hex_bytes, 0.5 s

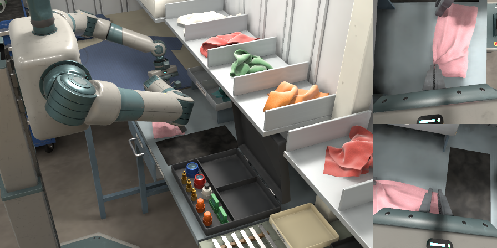R -44 1174 1629, 40 90 16, 36 0 -93, 18. L -106 1171 1820, 16 95 -27, -86 0 -51, 2. Base. Camera 1191, -1 58 82, 100 2 0

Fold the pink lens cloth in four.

8027FC8007FB7F7819E92800800800800800800FFF800800800
